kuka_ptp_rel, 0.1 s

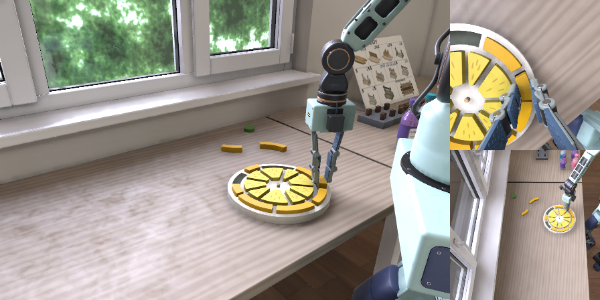R joints -79 -48 -130 133 -73 37 75, 221 -286 56, 0 0 -100, -92 -38 0, 19. Torso joints 352. Base. Camera 192 501 466, 31 -85 -42, -94 -34 0

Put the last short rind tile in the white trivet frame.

PTP_REL {A1 -0.03, A2 0.00, A3 -0.14, A4 0.09, A5 -0.37, A6 -0.33, A7 0.30}
GRIP(13.7)
